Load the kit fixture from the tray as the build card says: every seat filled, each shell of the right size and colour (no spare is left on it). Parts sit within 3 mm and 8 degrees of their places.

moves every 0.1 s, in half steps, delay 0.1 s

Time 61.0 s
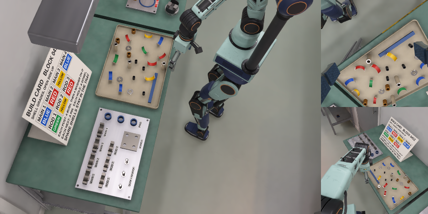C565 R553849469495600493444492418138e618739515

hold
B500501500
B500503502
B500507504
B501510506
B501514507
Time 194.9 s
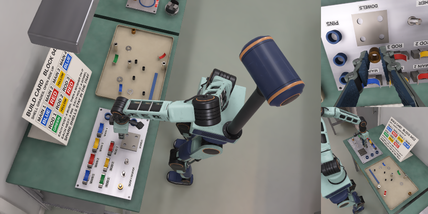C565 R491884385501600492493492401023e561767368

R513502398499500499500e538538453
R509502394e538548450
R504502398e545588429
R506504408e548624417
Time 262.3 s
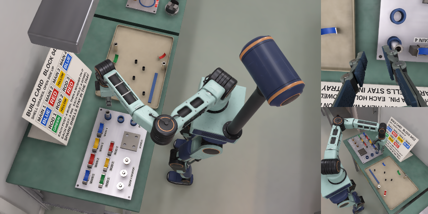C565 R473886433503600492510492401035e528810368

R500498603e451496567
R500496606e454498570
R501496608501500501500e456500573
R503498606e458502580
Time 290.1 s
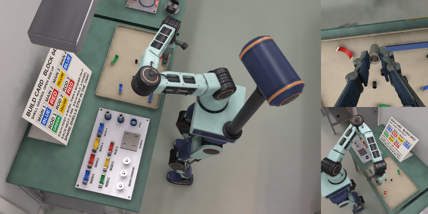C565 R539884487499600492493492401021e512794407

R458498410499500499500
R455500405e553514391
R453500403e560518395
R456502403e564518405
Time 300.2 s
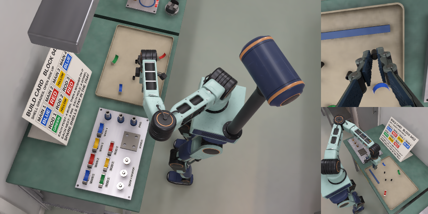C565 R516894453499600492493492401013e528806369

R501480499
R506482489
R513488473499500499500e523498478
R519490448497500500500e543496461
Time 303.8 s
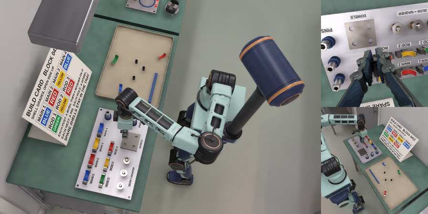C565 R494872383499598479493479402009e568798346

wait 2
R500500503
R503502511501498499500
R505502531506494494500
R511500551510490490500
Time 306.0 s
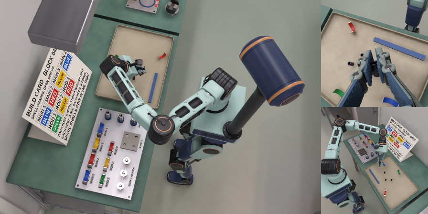C565 R512872469555576534543510410009e526814369

R515502608512484472500
R517500609512486472500
R519498612513486471500
R521498611512488472500e469578558
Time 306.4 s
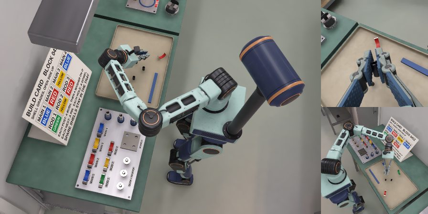C565 R516872493565560547554507416009e517824380

R521498602510490473500e476582556
R517498589509490475500
R512508567506492480500
R509524544504494487500
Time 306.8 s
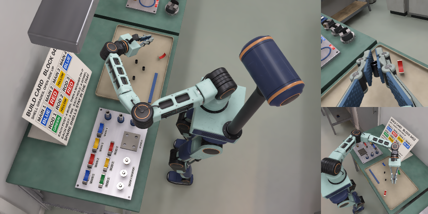C565 R521871515573541555560500420009e511838393

R505546520
R501566501
R499580496
R500590500500500500500e505536511
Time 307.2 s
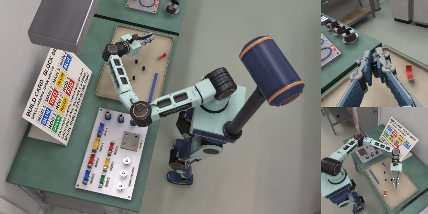C565 R522880521573536558562498422009e511847397

R503590500e504530513
R503582500e505530511
R500558500
R500534500
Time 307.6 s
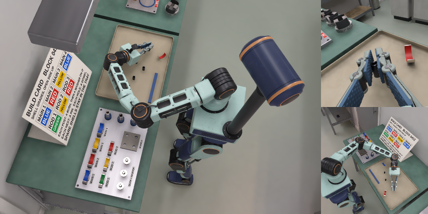C565 R523899521574535558562498422009e513855400

R500518500
R500508503
hold
R500500500
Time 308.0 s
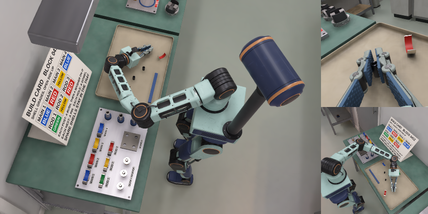C565 R522904521573536558562498422009e513857401

hold
hold
R500506500
R500512503
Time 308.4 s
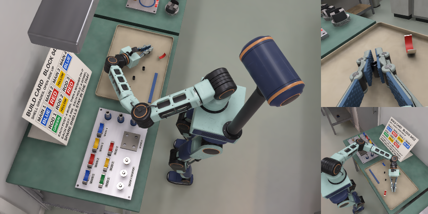C565 R522904521573536558562498422009e513857401

R501512501
R501510501
R500508500
R500506500
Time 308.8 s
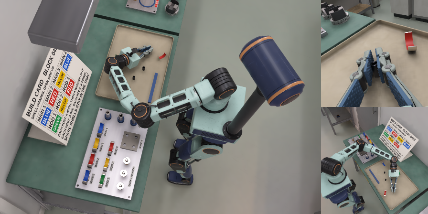C565 R523906521573536558562498422009e513858401

hold
hold
hold
R500500500500500500518
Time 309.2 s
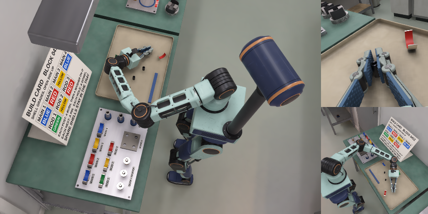C565 R523907521573536558562498422009e513859402

hold
hold
hold
hold
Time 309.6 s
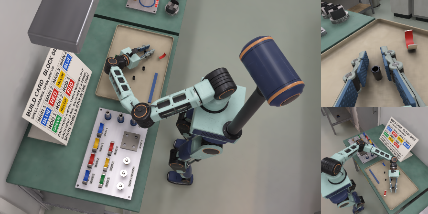C565 R523907521573536558562498422028e513859402

hold
R499486501
R497470500
R499454499500500503500
R499450499498502507500
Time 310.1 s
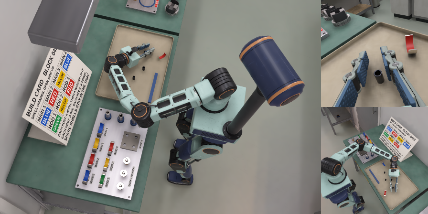C565 R522903521573536558562498422028e513857401

R500460497496504513500
R500478497494504520500
R497490497491506528500
R497498497490508532500
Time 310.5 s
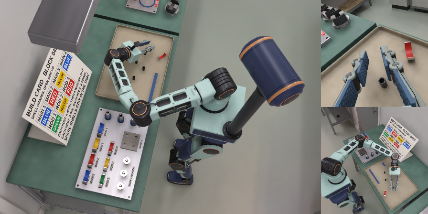C565 R522896521570547554560503420028e511848399

R496502499488510534500
R494504497488512534500
R496504496485512534500
R497504497485512534500
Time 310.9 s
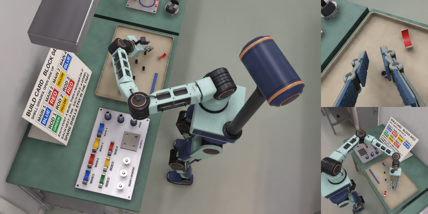C565 R521897520559568544552510415028e507834401

R496502496485514534500
R496500496485514531500
R496500496485514531500
R496502496484516532500
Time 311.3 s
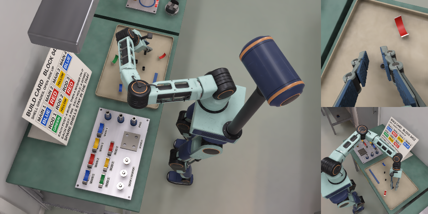C565 R520897519544584531540512409028e506819407

R496502496483516531500
R496502496481516529500
R496502496480518528500
R497502497480518528500
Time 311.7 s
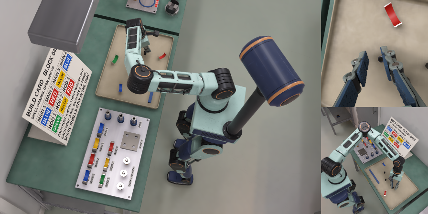C565 R519898517526595514527507404028e506806417

R496502496480516528500
R496500496480516525500
R496498496481514521500
R496498499486512517500
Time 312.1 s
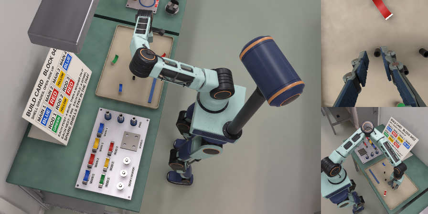C565 R517898516508600498514497401028e509795430

R497500497491506508500
R499500499496502504500
hold
hold
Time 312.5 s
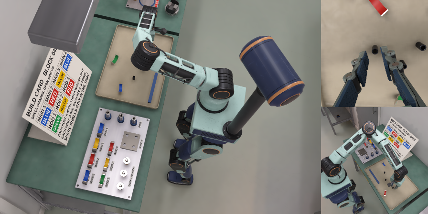C565 R517898516501600492510492401028e510792436

hold
R500512500
R500524500
R501526499
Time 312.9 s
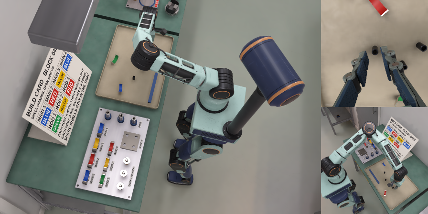C565 R517900516501600492510492401028e510793437

R503520500
R503516500
R500512500
hold
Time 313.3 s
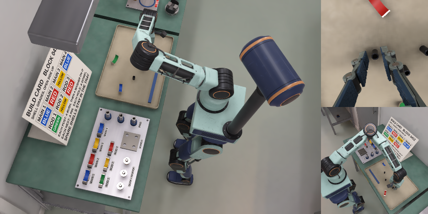C565 R517904516501600492510492401028e510795438

R500502500
hold
hold
R500500500500502500472
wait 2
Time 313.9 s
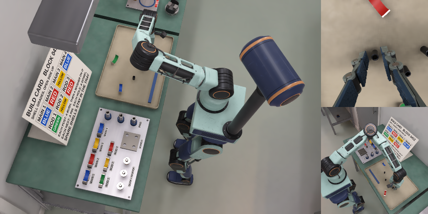C565 R517905516501600492510492401027e509795438

hold
hold
hold
R500498500
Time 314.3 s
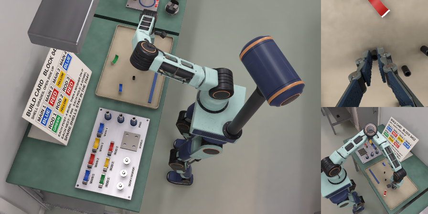C565 R517905516501600492509492401013e509795438

R499490499
R497478500
R499466501
R501458504
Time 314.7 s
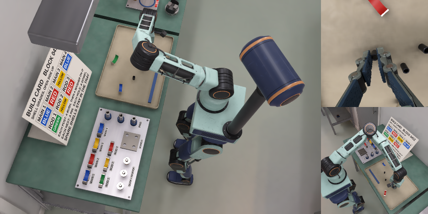C565 R517901516501600492509492401013e510794437

R500462503
R499474499
R497486500
hold
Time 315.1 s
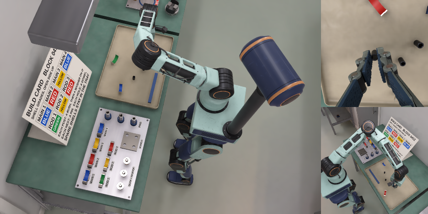C565 R517894516501600492509492401013e511790436

hold
hold
R501488499
R503472497
R502454493
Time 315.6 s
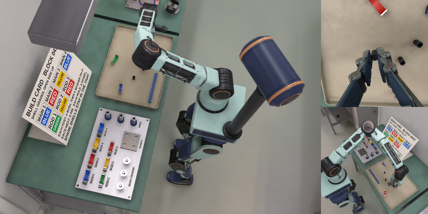C565 R517893516501600492509492401013e512789436

R499444487
R495444469
R491456448497500500500
R484476426
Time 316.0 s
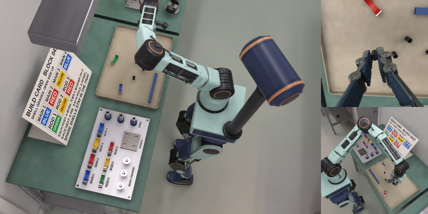C565 R516882512501600492509492401013e515783430

R482492409496500499500
R480500399e515494415
R482500398496500499500e520496414
R486500397496500499500e528492417
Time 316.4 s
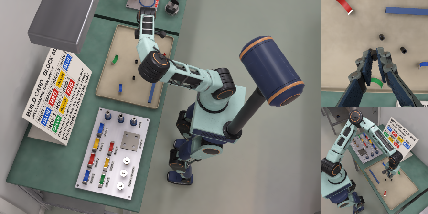C565 R513879494501600490509490401013e518779413

R488498395494500500500e535490419
R488500395494500500500
R485502392
R483500388496498499500
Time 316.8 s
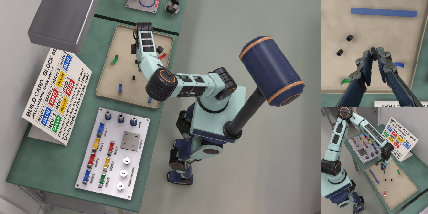C565 R510879471501599488509488401013e526777394

R483500388496498499500
R482502389496500499500
R482504389494500500500e553508434
R480502394494500500500
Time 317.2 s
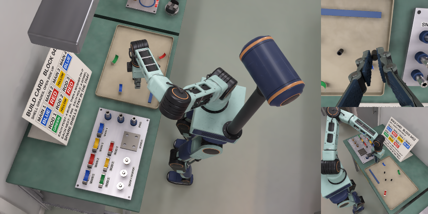C565 R506879447502599486510486401013e538777377

R479502401496500499500
R482500398494500500500
R485498392494500500500
R488498392e557510458
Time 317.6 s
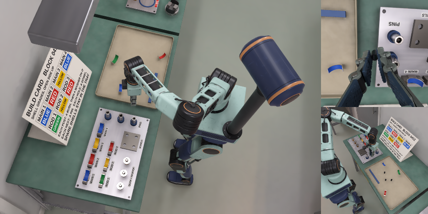C565 R501879424502599484510483402013e549779365

R486500397496500499500e550514463
R482500398494500500500
R480502402
R482508409496500501500
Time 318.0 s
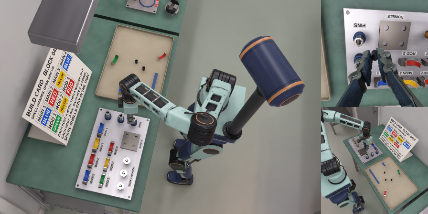C565 R498879402503598481509481402013e561781357

R484516421
R490532443497500500500
R495548466497500500500e495530486
R497560486e486532488
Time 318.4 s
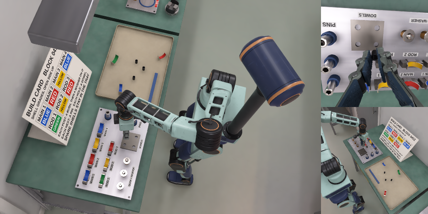C565 R495883385503598480509480402013e565784353

R497560497e480534491
R499546501e486524494
R501532501
R503518500
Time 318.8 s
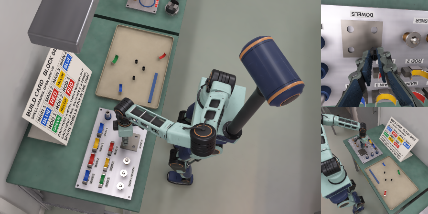C565 R494895383503598479509479403013e562791351

R500508500
hold
hold
hold
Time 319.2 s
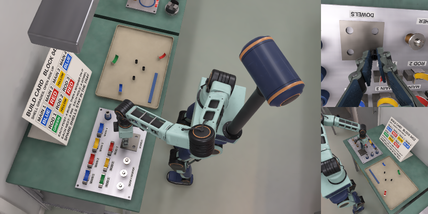C565 R495898383502598479509479403013e562792351

R499504499
R497508497
R499508499
R500506500
hold
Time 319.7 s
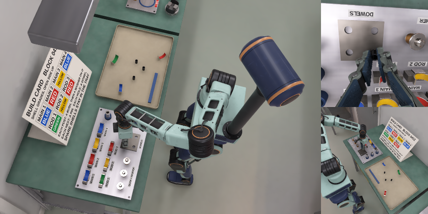C565 R494899382503598479509479403013e561793350

R499502501
R499502501504500499500
R499502501508500500500
R500502497513500502500
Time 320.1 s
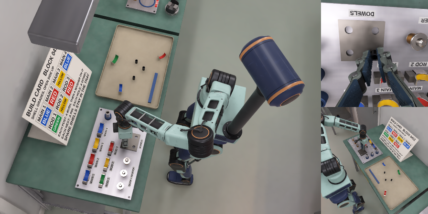C565 R494900383503598480509480402013e561794350

R501502496517500503500
R501504496514500503500
R499504496507500502500
R499502499503500500500
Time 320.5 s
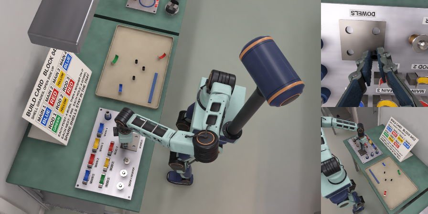C565 R494900382501600491509490401013e566797347

hold
hold
R499504499
R499506499
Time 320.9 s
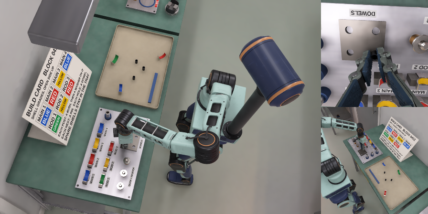C565 R494901382501600492509492401013e567798346

R499506499
R499504499
hold
hold
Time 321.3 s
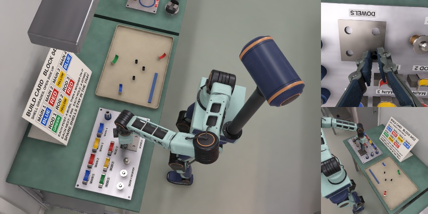C565 R494902382501600492509492401013e567798346

R499502499500500500515
R499502499500500500513
hold
hold
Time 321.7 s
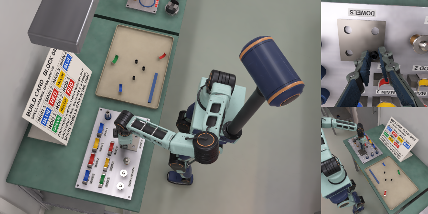C565 R494902382501600492509492401024e566798346

hold
hold
R501484501
R500466503
R503448506e513478504
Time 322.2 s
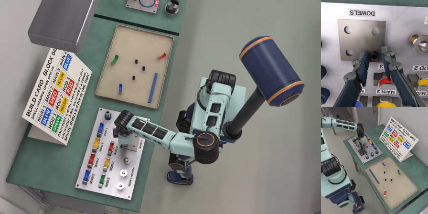C565 R494901382501600492509492401026e567798347

R504438513
R504438533
R502446557
R502464582
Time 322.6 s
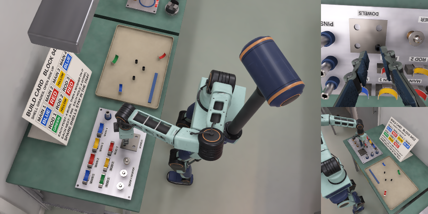C565 R495888385501600492510492401026e569791348

R501480602
R502492612e444486529
R507498613e442490532
R511500609e443488536
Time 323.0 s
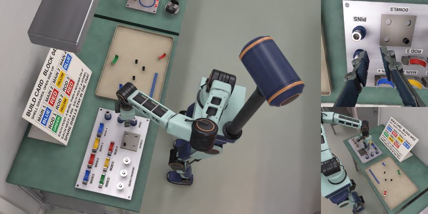C565 R495883406501600491509491401026e560785355

R512498608501498501500e443488542
R512500608
R512502605
R510504602
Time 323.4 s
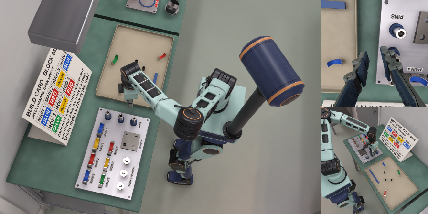C565 R498883430501600491510491401026e547783364

R507502605
R507500608e434502570
R510498610e437504575
R510500605e445504576
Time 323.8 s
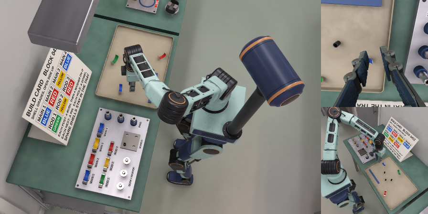C565 R500883452501600491510491401026e533781378

R508502592e455504571
R504514574e462512559
R501532550
R500550525
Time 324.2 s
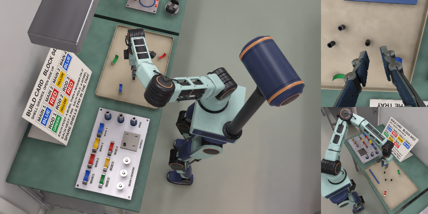C565 R502884473501600491510491401026e522782394

R501560510
R501554501
R501538499
R501520496
